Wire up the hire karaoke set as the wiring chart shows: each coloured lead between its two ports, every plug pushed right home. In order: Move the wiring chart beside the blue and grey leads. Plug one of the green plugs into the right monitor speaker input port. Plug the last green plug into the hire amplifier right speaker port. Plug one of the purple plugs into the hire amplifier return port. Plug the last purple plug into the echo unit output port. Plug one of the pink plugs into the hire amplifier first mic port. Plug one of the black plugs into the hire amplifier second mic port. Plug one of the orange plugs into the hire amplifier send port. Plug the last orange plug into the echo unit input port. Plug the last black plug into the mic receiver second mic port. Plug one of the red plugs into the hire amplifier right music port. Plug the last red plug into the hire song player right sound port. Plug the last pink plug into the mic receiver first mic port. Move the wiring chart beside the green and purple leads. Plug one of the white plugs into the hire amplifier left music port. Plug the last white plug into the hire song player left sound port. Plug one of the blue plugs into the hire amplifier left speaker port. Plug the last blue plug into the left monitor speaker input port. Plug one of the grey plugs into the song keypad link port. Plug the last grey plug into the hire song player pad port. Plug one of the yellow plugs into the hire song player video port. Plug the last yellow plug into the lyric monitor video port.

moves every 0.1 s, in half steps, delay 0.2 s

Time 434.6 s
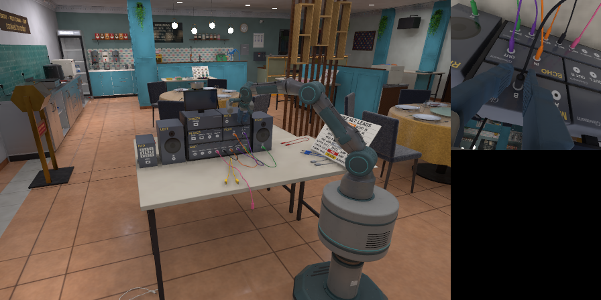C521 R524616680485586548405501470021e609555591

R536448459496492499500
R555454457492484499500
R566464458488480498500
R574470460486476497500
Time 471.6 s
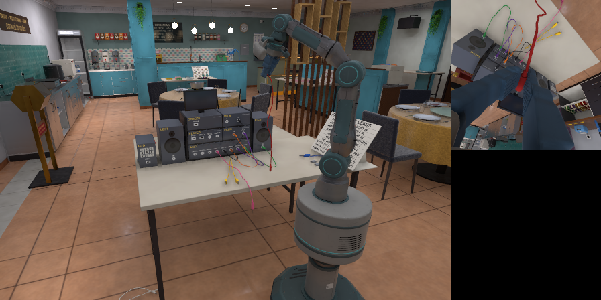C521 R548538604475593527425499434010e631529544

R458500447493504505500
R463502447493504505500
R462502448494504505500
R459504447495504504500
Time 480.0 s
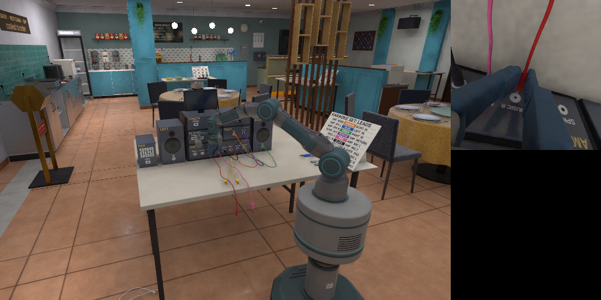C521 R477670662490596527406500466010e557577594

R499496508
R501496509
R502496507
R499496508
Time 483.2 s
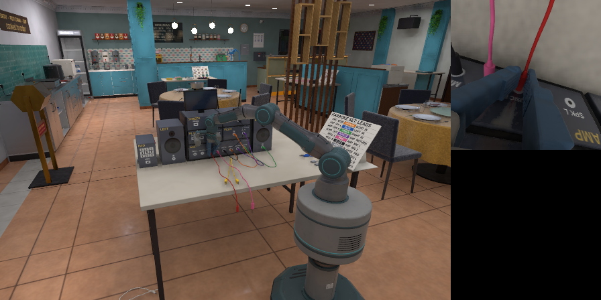C521 R475669668491596526406500466010e556584598

R506498496
hold
hold
R508498496500500500514
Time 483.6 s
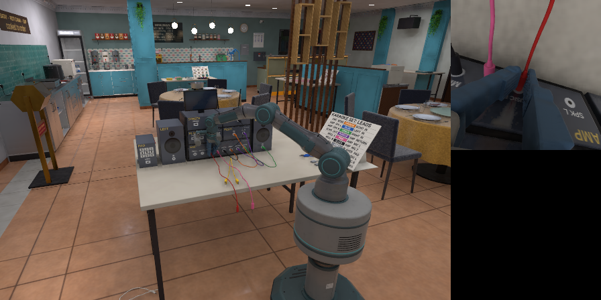C521 R475669668490596526406500466010e556582597

R508498496500500500508
hold
R505498498
hold
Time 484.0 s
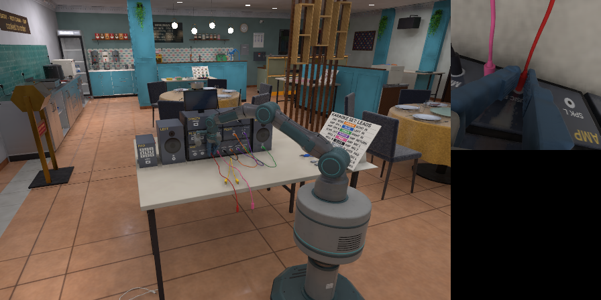C521 R475669668490596526406500465022e556582597

hold
R503496497
R504492495
R505486491
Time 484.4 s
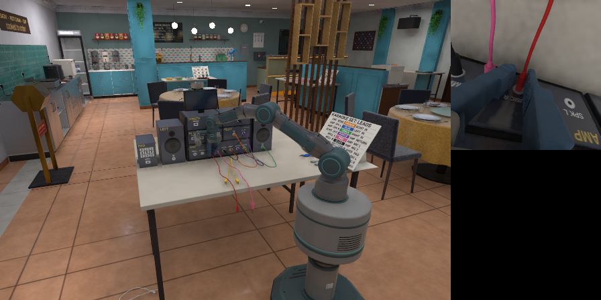C521 R475669668490596526406500465018e556582597

R507474486
R509468482
R507476486
hold
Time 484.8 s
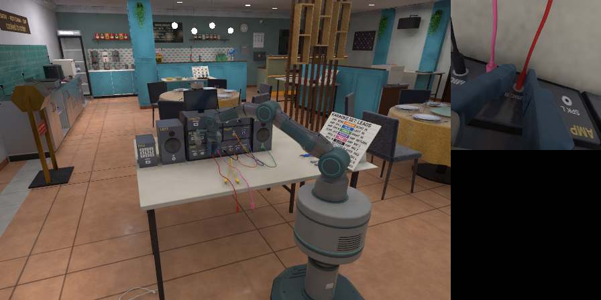C521 R475666666490596526406500465018e557580596

R503498499
hold
R503492497
R503478491
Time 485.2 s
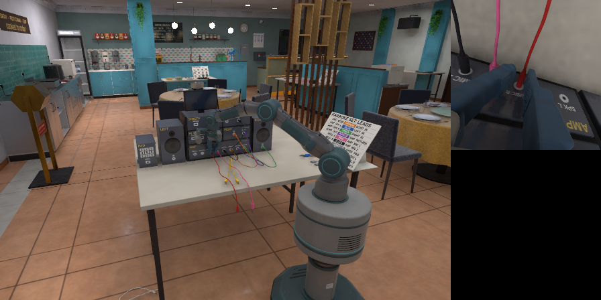C521 R476665665490596526406500465018e558578595

R507458481
R514438467503498499500
R519426456504494500500
R522422448507490498500
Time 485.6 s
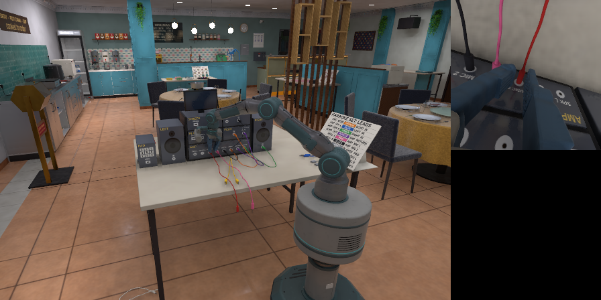C521 R477659663490596527406500465018e559575594

R524426445512486496500
R524432443515482496500
R526440439515480496500
R527448442516478495500
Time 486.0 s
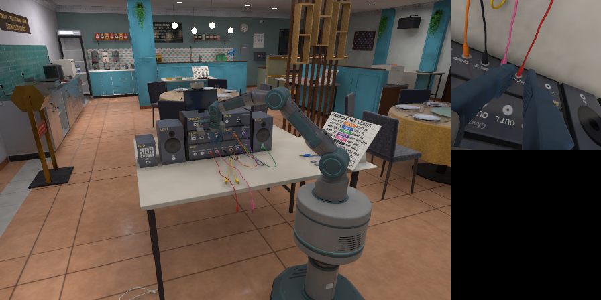C521 R481644652489594533410504458018e566561585

R523458442516478493500
R522472447515476488500
R521486450515474487500
R520494453515474486500
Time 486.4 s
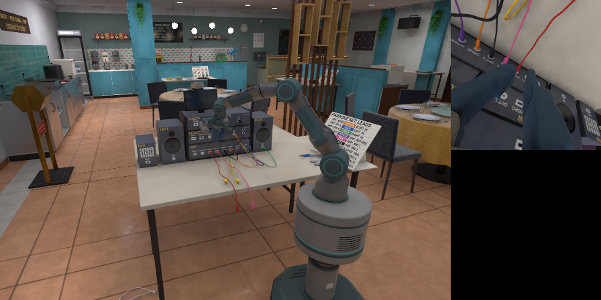C521 R486635640487590542418513445018e575549573

R518496455514474486500
R517496455516474484500
R519498454516474484504
R522498454514474485500
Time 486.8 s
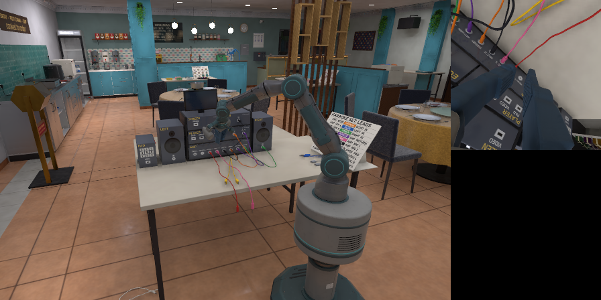C521 R489634631487586549432528432018e579544566

R523498457515474486500
R523498456515474485500
R521498455514474485500
R519498454515474486500
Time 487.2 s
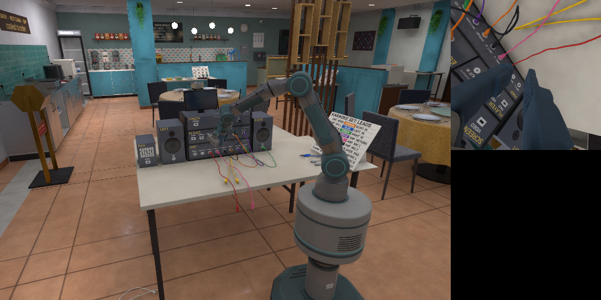C521 R493634622486581556450543425022e584541560

R518500454516474485500
R517500454515474486500
R516500453513474485500
R519500452514474484500
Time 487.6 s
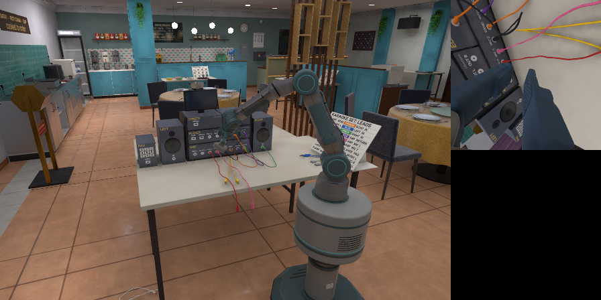C521 R497634612483576562471556423022e588538555

R517502453515474485500
R520506458514474484500
R520510461512474482500
R520514462509476480500
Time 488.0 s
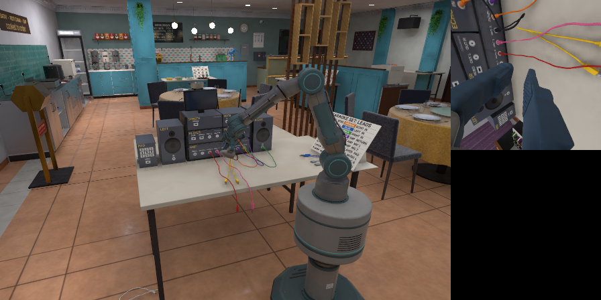C521 R500635603478571566492567426022e591536550

R518518462509478478500
R517518459511478476500
R516518459510476476500
R517516462508478477500
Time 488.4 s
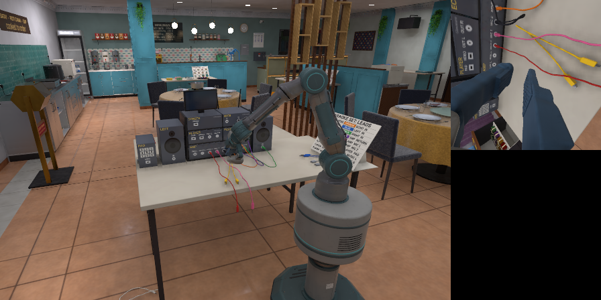C521 R503639595477570568516572432022e593535547

R516516463509478478500
R515520460511478476500
R518522459510476476500
R518522459508476477500
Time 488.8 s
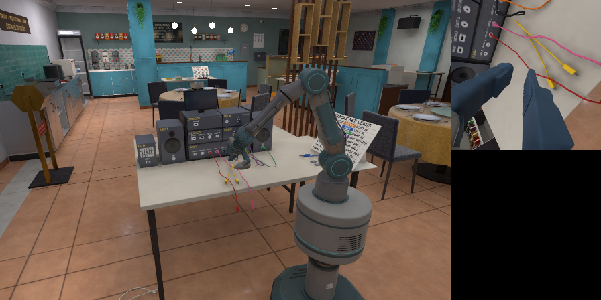C521 R506643587477568569539572442022e592535544

R519520462508478476500
R516520461509478476500
R515520462510478477500
R514520463510478479500
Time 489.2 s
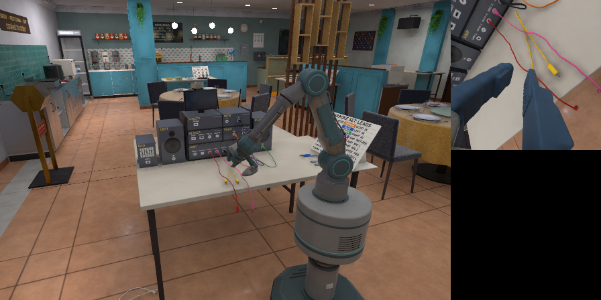C521 R509648579478567570560566456022e590536541

R513520464509478478500
R516520463509476477500
R516520462509476475500
R517520461509478477500
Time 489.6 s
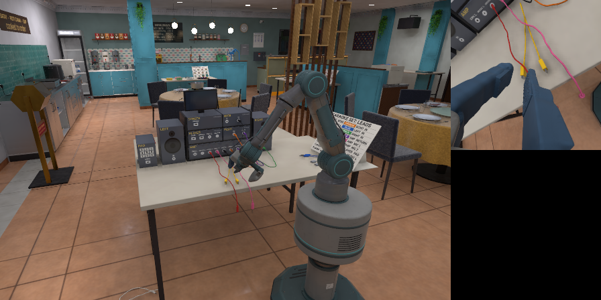C521 R512652571477566572577558472022e588538537

R516524460510478478500
R514528463510478476500
R514534469509478476500
R514540475508478476500
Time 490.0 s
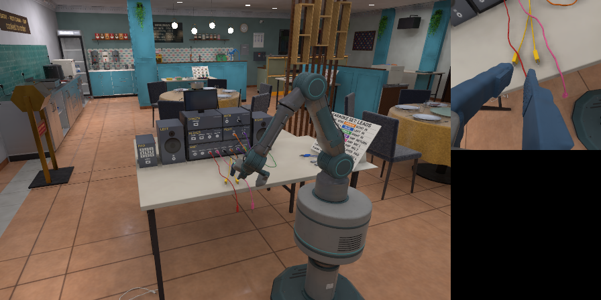C521 R515658563476565572589545490022e586539532

R512546477507478475500
R507548480508478475500
R505552483508478476500
R505558485508478475500
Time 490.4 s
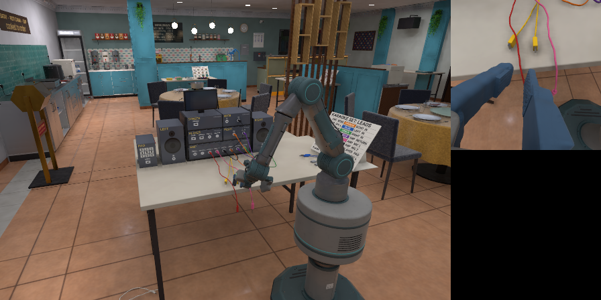C521 R517667557476565572596528507022e580543527

R506560488507480476500
R506558490507480478500
R507552493504484482500
R505542495503488486500
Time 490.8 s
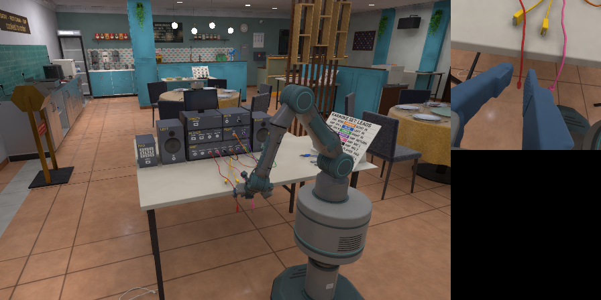C521 R518679554476564573597510523022e571550522

R503530497502492492500
R502516499501496496500
R502504501
hold
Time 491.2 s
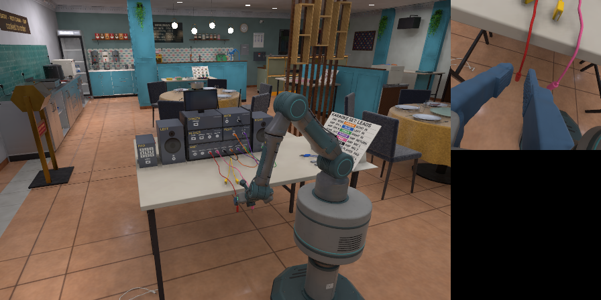C521 R518688553476564573595500531022e564557518

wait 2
R501506503
R500514506
R497522509
R496526511500498500500
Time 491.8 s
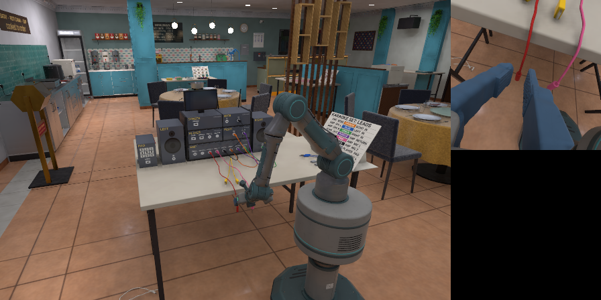C521 R518689553476565572595500531022e563557518

R498528514
R497526516
R495524520
R495522521
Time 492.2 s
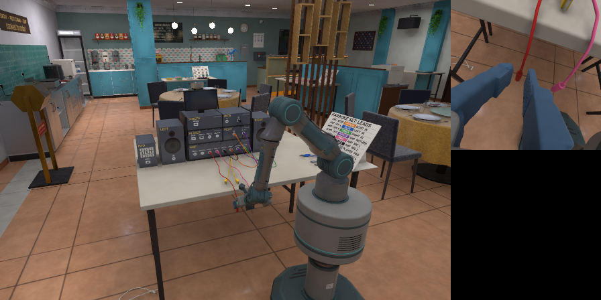C521 R518694556476564572595500532022e559562518

R495518520
R496514518
R497510514
R499506510500500500495
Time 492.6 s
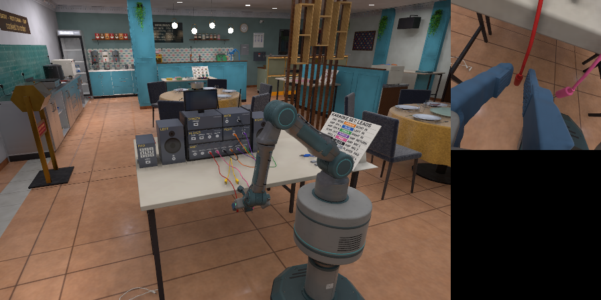C521 R516699560476565572595500532022e554566520

R498502506
R496500501
R497498497
R497496497
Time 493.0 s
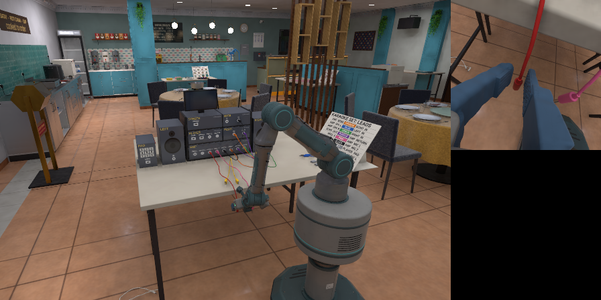C521 R515701562476565572595500532015e553567522

hold
hold
hold
R502498501499500502496
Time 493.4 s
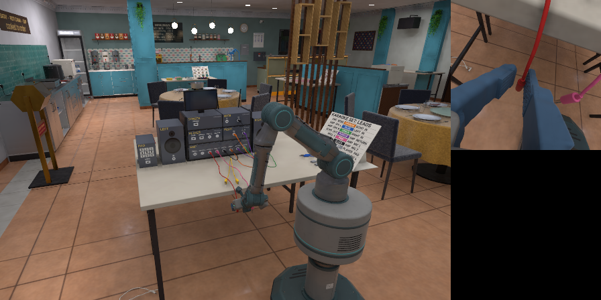C521 R514701562476565572595500532017e552568521

hold
R502498501500500500483
hold
hold
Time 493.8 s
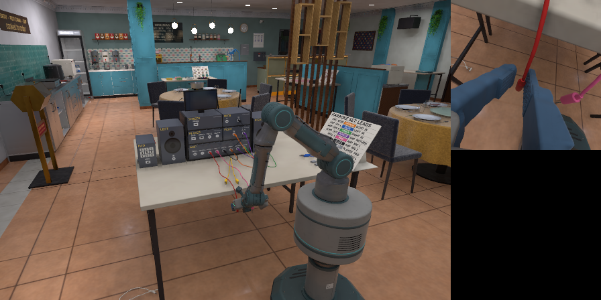C521 R514701562475565572595501532013e553567521

hold
hold
hold
R505482497
R506464494
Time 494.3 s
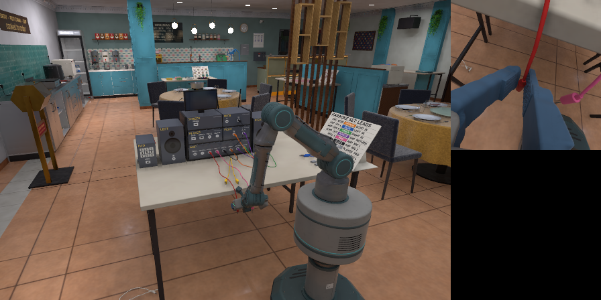C521 R514701562476565572595500532010e552568522

R508444488499502502500
R506432483499504504500
R502426486498508508500
R502426492496512513500
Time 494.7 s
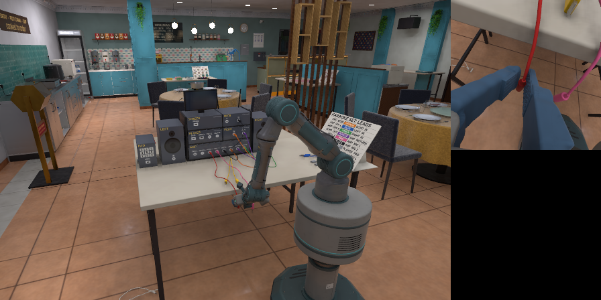C521 R515693560475565572595501531010e557562522

R503430497495516519500
R502434498493520523500
R502436498494522523500
R502438496494522524500
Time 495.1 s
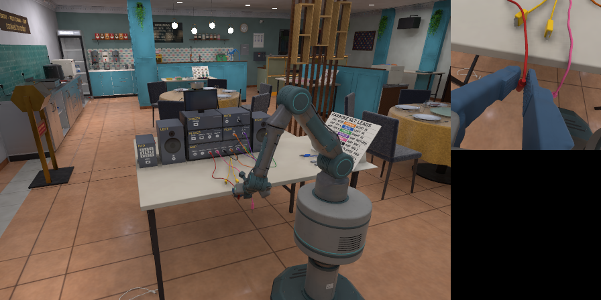C521 R516678558475565572597513522010e568551524

R502438496492522526500
R500438500492524527500
R497444506491524525500
R491454516493522524500
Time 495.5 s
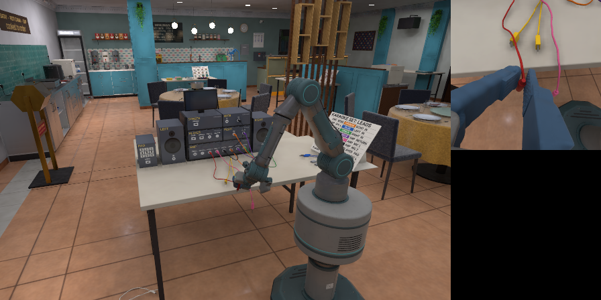C521 R516665558475565572595531505010e578544527

R489466528492522523500
R489472534491522522500
R490474537491524524500
R490474538490524525500
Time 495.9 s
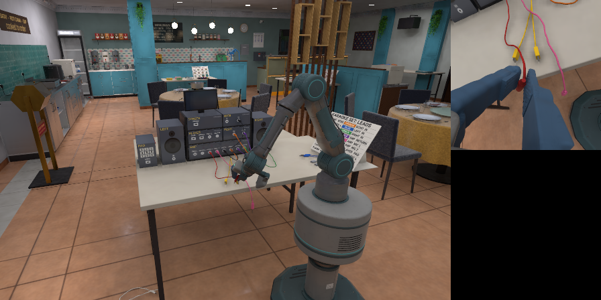C521 R514657562476565572587547487010e584540531

R490476538491522524500
R487476538491522523500
R487474537491522524500
R489476537491524523500
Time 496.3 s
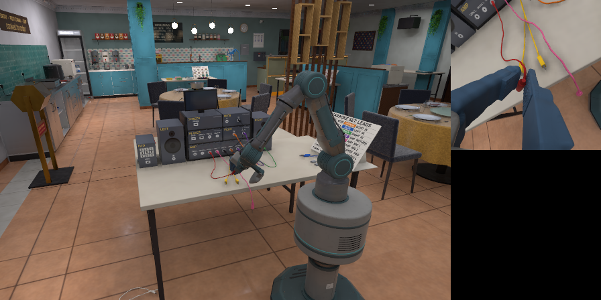C521 R511652570477566571575559469010e587538536

R491476541492522524500
R489476542490522524500
R489474542491522524500
R489472538491524524500
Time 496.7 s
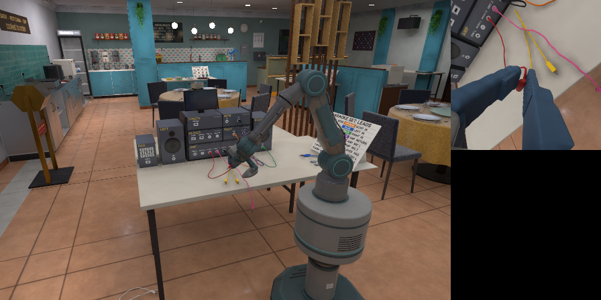C521 R509648579478567570557568453010e589537540

R488472536492524524500
R488472535491522523500
R488472537491522522500
R492472537490524525500
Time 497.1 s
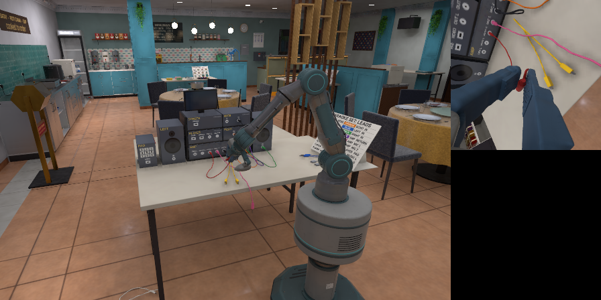C521 R506643587478569569535572440010e591536544

R489474537491524525500
R487476538491522524500
R485478537491522522500
R489484536492524523500
